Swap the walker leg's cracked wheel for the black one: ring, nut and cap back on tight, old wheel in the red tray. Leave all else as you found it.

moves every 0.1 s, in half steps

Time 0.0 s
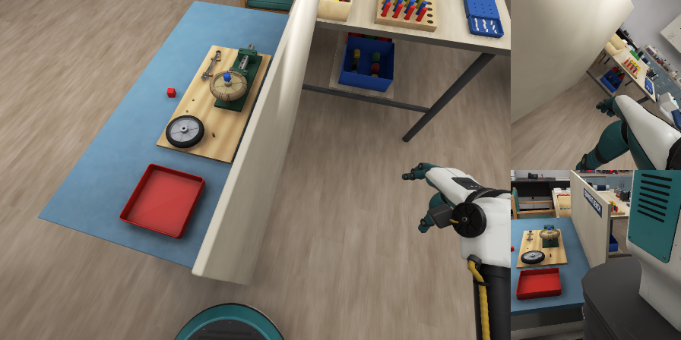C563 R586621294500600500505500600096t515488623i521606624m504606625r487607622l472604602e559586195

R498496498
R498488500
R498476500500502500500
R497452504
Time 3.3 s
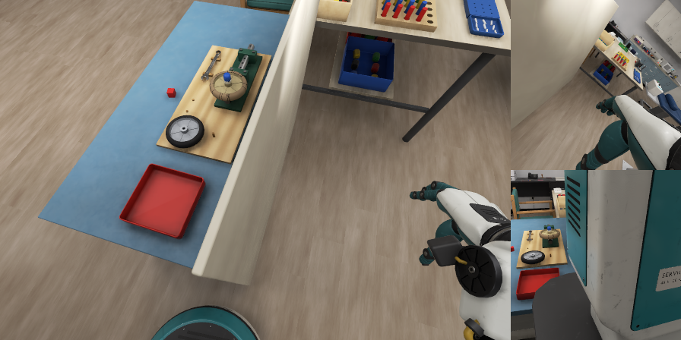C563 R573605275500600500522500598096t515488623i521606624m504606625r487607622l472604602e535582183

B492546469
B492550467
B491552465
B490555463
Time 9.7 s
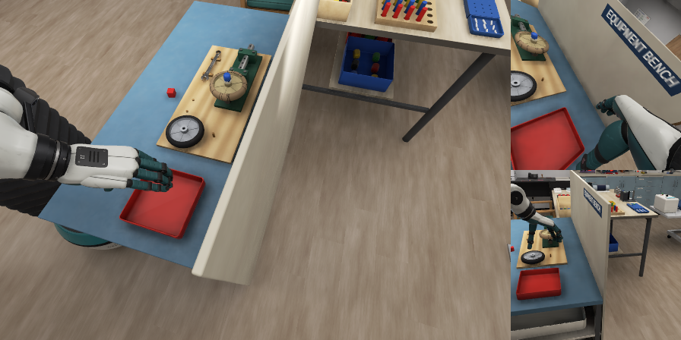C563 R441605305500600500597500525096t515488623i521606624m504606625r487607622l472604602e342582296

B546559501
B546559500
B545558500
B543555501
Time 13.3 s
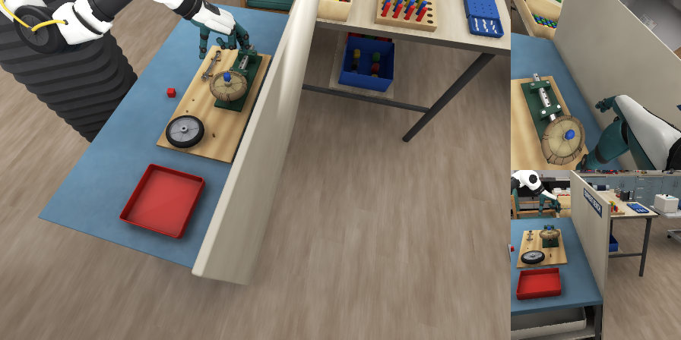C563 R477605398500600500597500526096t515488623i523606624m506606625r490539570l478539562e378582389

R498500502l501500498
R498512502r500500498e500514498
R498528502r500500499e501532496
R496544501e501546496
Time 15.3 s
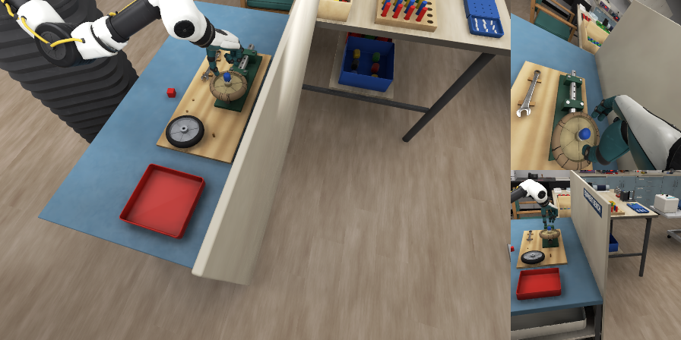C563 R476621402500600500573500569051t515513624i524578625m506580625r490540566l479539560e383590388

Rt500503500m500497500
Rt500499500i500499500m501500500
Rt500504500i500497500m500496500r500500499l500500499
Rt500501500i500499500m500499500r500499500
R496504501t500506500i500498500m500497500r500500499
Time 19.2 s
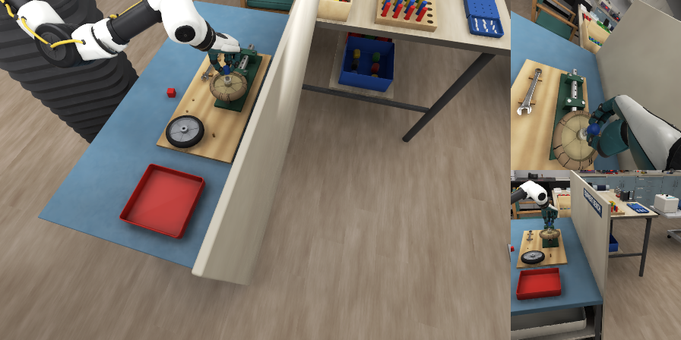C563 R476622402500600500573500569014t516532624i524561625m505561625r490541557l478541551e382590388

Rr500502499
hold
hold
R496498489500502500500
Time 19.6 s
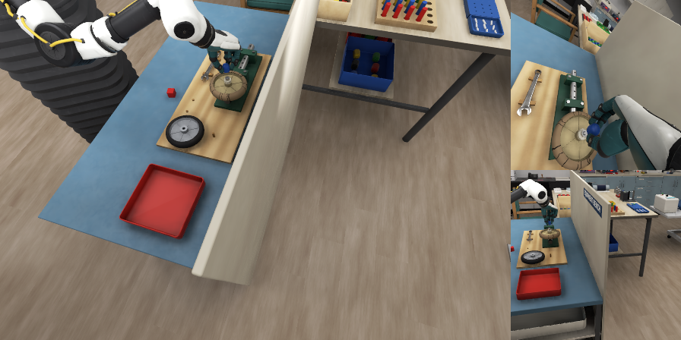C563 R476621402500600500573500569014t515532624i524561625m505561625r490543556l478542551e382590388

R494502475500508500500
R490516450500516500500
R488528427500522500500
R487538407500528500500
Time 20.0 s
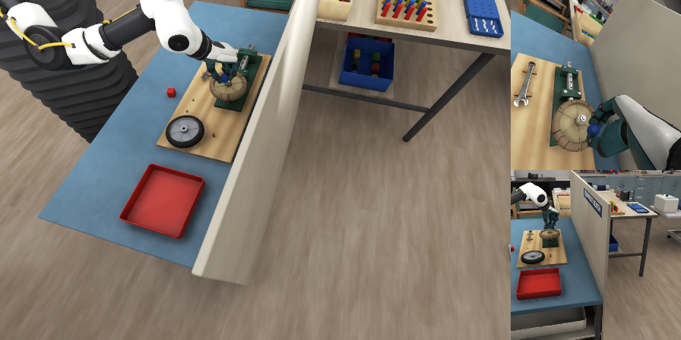C563 R475625392500600500579500561014t515532624i524561625m505561625r490543556l478542551e378589381

R487546398500530500500
R485552396498530500500
R483556398498532498500
R484558402498530498500
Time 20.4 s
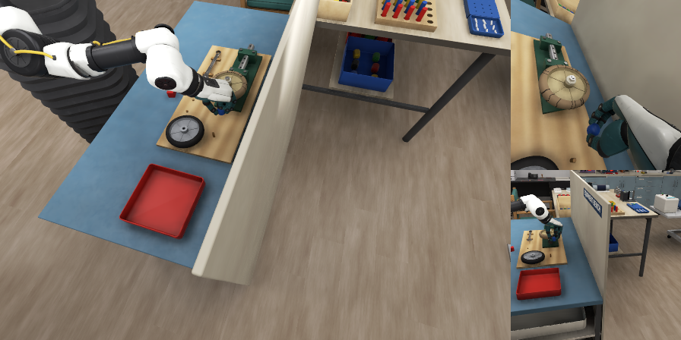C563 R472636369500600500591500541014t515532624i524561625m505561625r490543556l478542551e372586373

R483560406500528500500t501518494i498490496
R488556427500524500500t501520493i498488496m500490496
R491550448498518500500t502523492i498488496m500488495
R494536475
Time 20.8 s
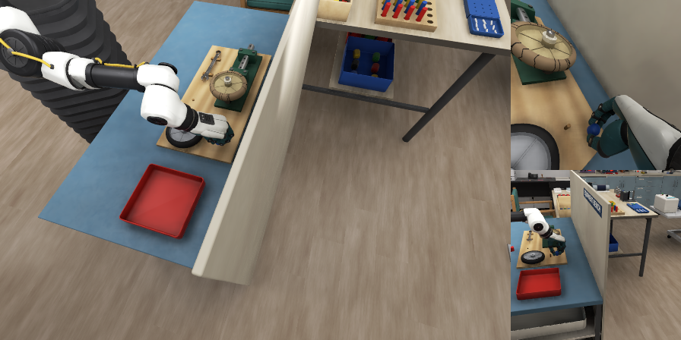C563 R469649353500600501597500525014t515532624i524560625m505561625r490543556l478542551e373586373

R497522491t502519493i498490496m501490495
R498514502t502520493i497489496m501489495
R497510504
R498502502
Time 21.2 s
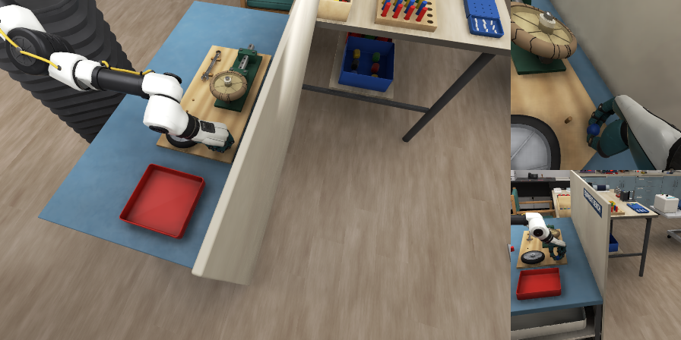C563 R469654351500600500597500524014t515532624i524561625m507561625r490543556l478542551e375587376

hold
hold
R495496503500502500500t503522492
Rm499489495
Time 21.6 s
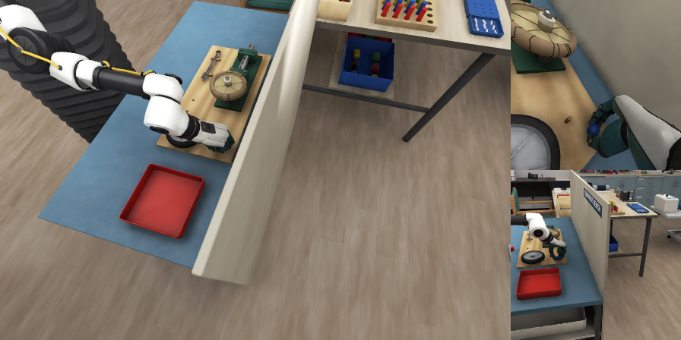C563 R469654351500600500597500524014t515532624i524561625m507561625r490543556l478542551e375587376

Rt503523492i498488496
R498494502t502518494i499491497m499491496
Rt501506498i499497499m500497499
Rt500499500i499501500m501501500
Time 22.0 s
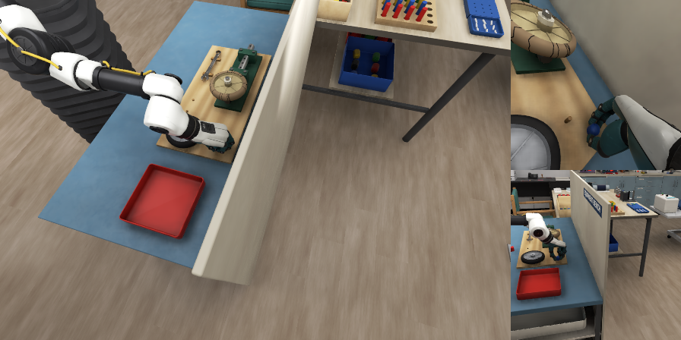C563 R469654351500600500597500523015t515531624i524561625m506562625r490543556l478542551e375587376

Rt500497500i499503500m501503500
Rt500495500i500505500m500505500
Rt500486500i500515500m500515500r500498504l500499504
Rt501488500i500513500m499512500r500499503l500499503
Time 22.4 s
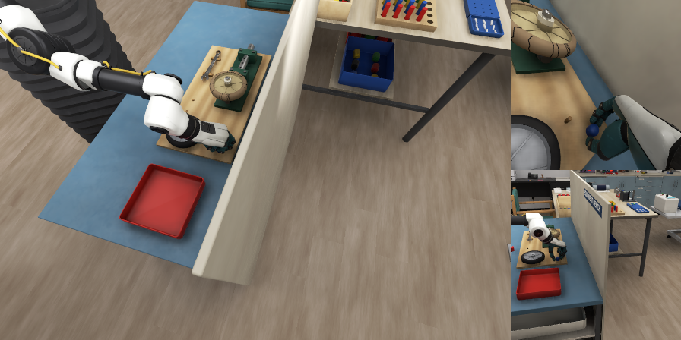C563 R469654351500600500597500523030t514524624i524569625m507569625r490542557l478541552e375587376

Rt501493500i500508500r500498506l501498505
Ri500501500m500501500r500499504l500500503
Rr500500504l500500503
R497494504r500500502l500500503
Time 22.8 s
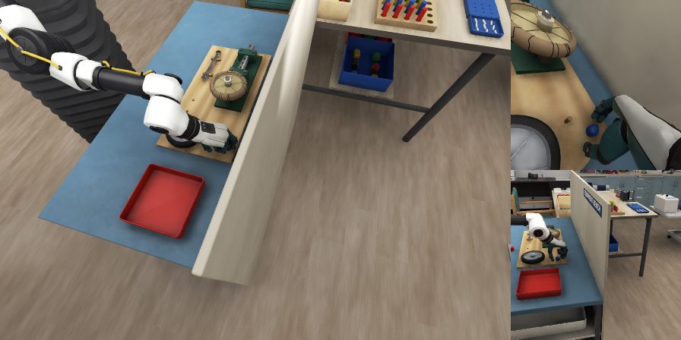C563 R469654351500600500597500523044t515517624i523576625m507576625r490541563l478540557e375587376

R497482504r500500502l500500502
R495468503r500500502
R495452503r500500502l501500501
R496440511500502498500r500499501
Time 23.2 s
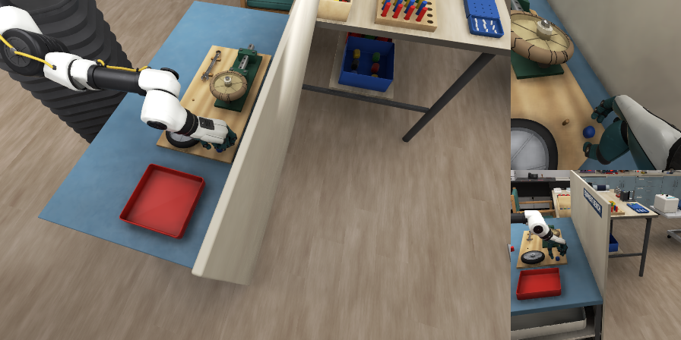C563 R469649351499600500597501523044t515517624i523576625m507576625r490541565l478540559e372586373

R492426533500506498500
R486422560500508500500l500499500
R481428588500512498500
R480442608500516498500
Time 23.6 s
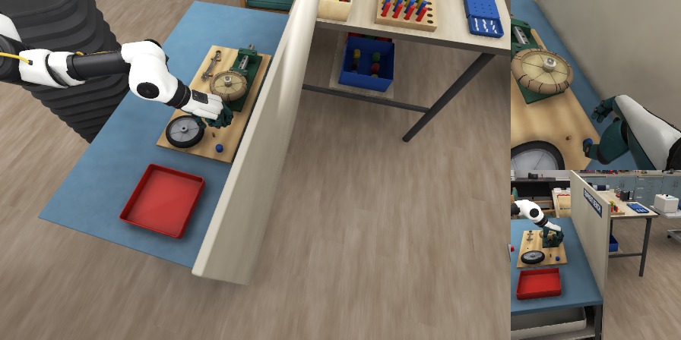C563 R467634363501600499598499517044t515517624i523576625m507576625r490540566l479539559e363583365

R480458620500520498500
R481470625502520498500
R479482624502520498500
R479490626500520498500
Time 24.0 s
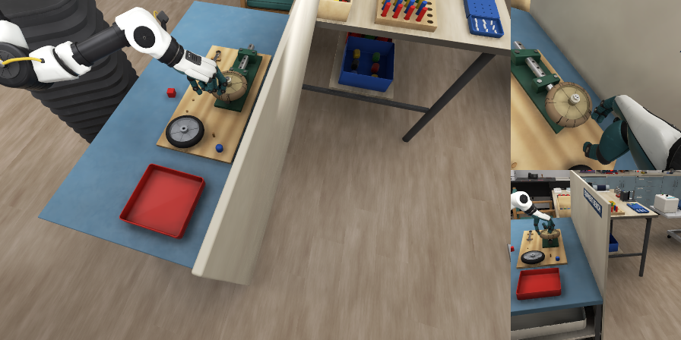C563 R463627388503600500600497503044t515517624i523576625m507576625r490540566l479539559e360594373

R479498626500520498500
R479506624500520498500
R479512626500520498500
R479518624498518500500
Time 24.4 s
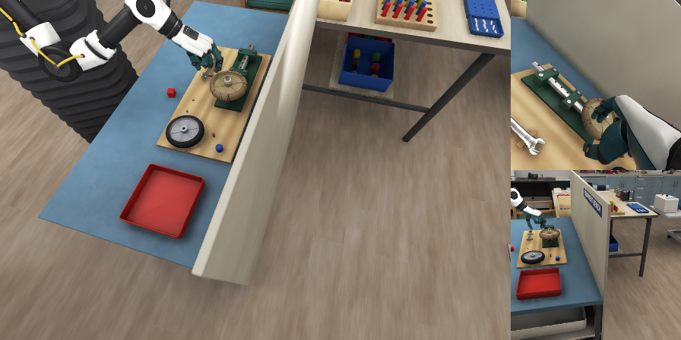C563 R459629415505600500599495487044t515517624i523576625m507576625r490540566l479539559e360613405

R480530620498518500500
R479542614498518498500
R481552598500516498500
R483558574500512498500
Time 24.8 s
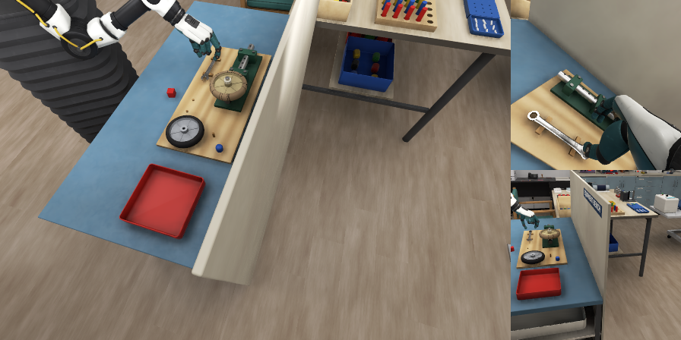C563 R456637439505600499597495475044t515517624i523576625m507576625r490540566l479539559e355617436

R488552545
R495536519500502500500
R497518506
hold
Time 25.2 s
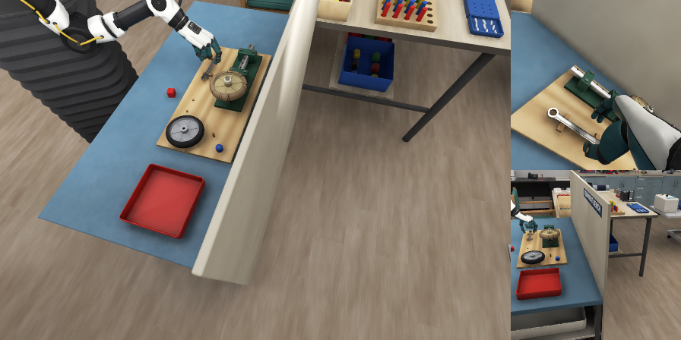C563 R455646445505600498596494472044t515517624i523576625m507576625r490540566l479539559e351617442

hold
hold
R498508502500502500500t500505500i500495500m499495500
R498518500
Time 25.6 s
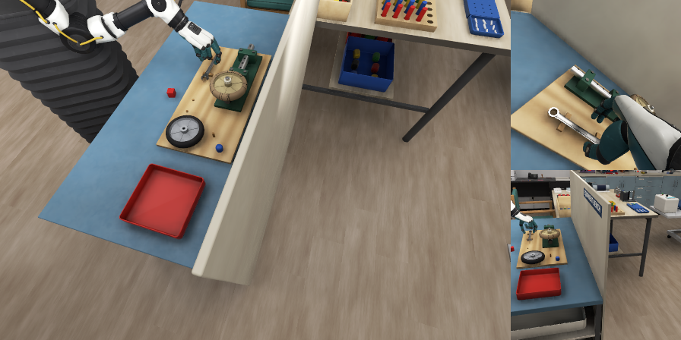C563 R454647445505600498596494471042t515518624i523575625m507575625r490540566l479539559e351617442

R498522500498502500500i500495500m500495500
R498520500t499500500i500499500m500499500
R498516502t500506499i500497499m500497499r500500499
R498510502t500502500i500499500m500499500r500500501
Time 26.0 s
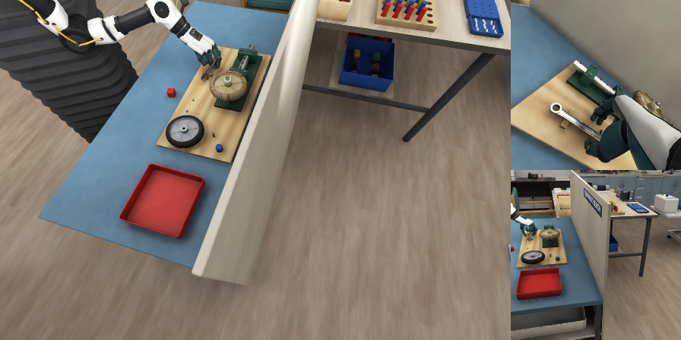C563 R454652445505600498595494470033t515522624i523570625m506570625r490540566l479539559e350617441

R498508502t500504500i500497500m500497500r500501500
R498508502t500498500i500501500m500501500r500500501
Rt500499500i500501500m500501500
hold
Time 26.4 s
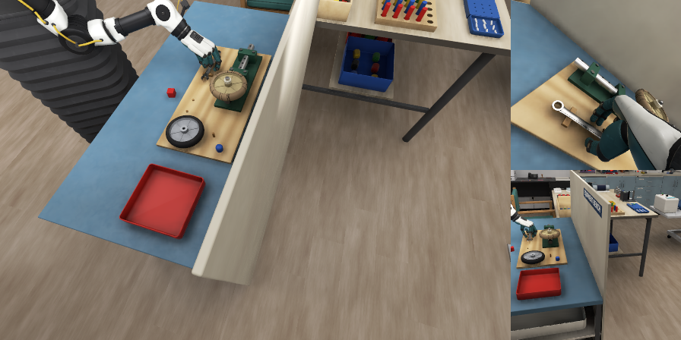C563 R454654445505600498595494470030t515524624i523570625m506570625r490540566l479539559e350617441

hold
Rt500503500i500496500m500496500
hold
Ri500496500m500496500
R500498500t500503500i500496500m500496500
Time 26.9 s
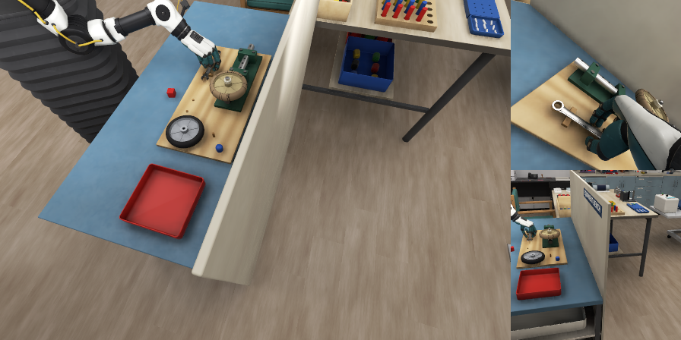C563 R454654445505600498595494470023t515527624i523565625m506566625r490540566l479539559e350617441

Ri500496500m500496500
Rt500503500i500495500m500495500
Rt500503500i500495500m500495500
Rt500503500i500495500m500495500
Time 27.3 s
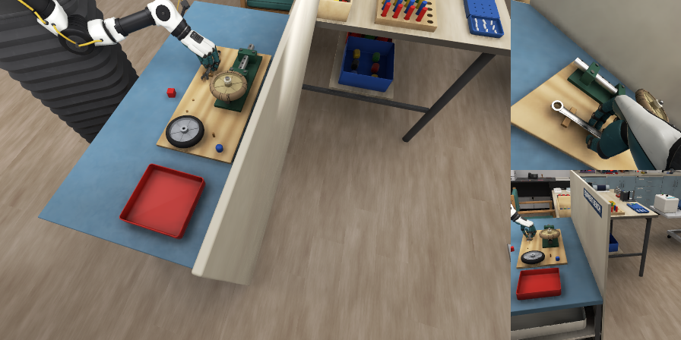C563 R454654445505600498595494470014t516530624i524559625m506560625r490540566l479539559e350617441

Rt499503500i500495500m500495500
Rt499503500i500495500m500495500
Rt499500500i500499500m500499500
R498496502t500506498i499498498m500498498r500501499
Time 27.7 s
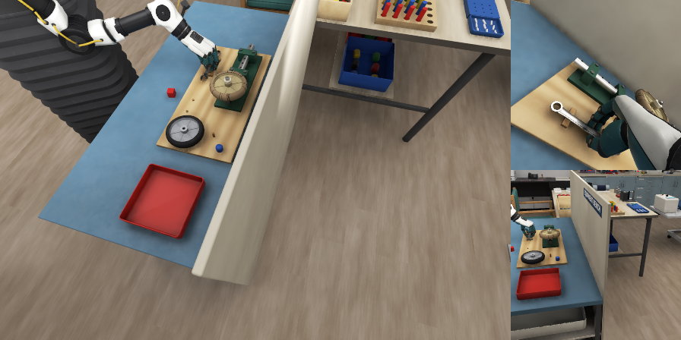C563 R455654445505600498595494470011t515530624i524556626m506557626r490540566l479539559e350617441

R498492502t501512496i499495497m500496497r500500497l501501498
R498486502t502516495i499493497m499494496
R500482502r500500497l501500497
R500478502t501514496m499493497r500500497l500500498
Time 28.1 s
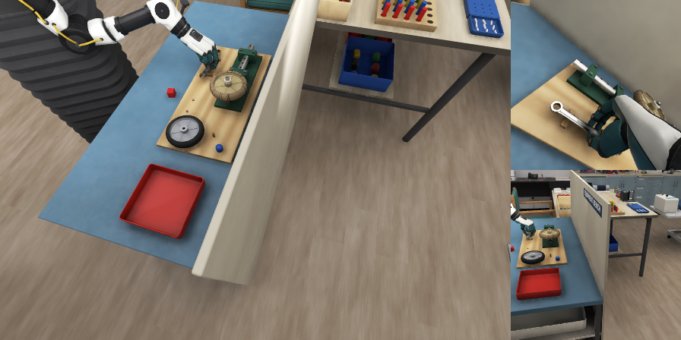C563 R454652445505600498595494470009t515532624i524556625m506556624r490540563l479539556e350617441

R498476502m500494498r500500497l500500498
R498476502r500500497l500500498
R500478502
R500484502m500493497r500501497l500501498
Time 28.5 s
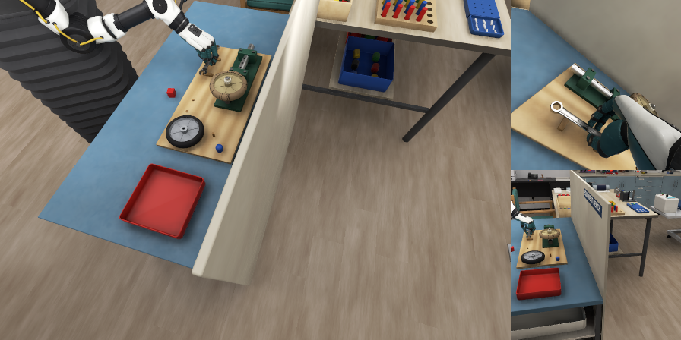C563 R455648445505600498595494470009t515532624i524556625m506557625r490540560l479540554e351617442

hold
R498496500
Rr499501498l500501498
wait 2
R500488490500504500500t502513496r500502499
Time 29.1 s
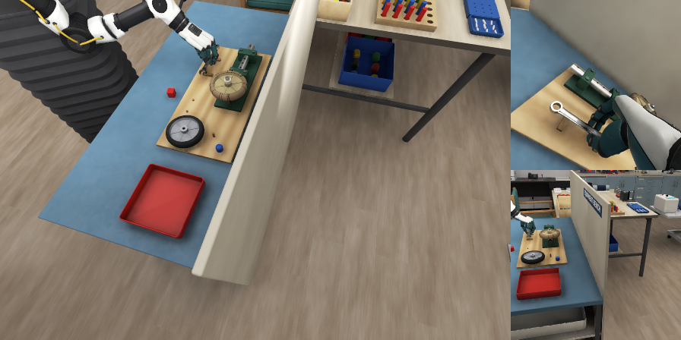C563 R455648445505600498595494470009t515532624i524556625m507557625r490541556l478541551e351617442

R501480472500508500500
R505464446500512498500
R509454422500518500500
R513442401500524500500
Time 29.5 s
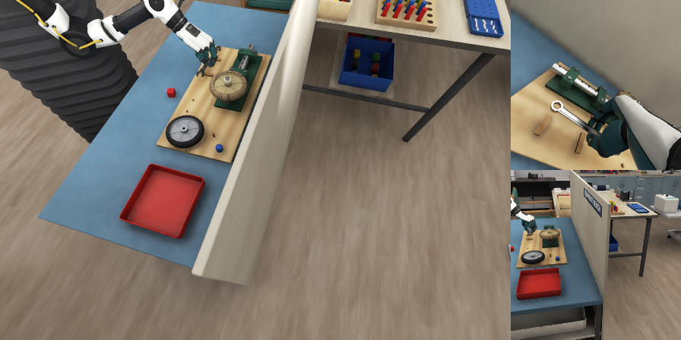C563 R456642434505600497592494462009t516532624i524556625m507556625r490543556l478541551e354617434

R512434391498526500500
R513434387498526502500
R513436387498526502500
R515438389498528502500
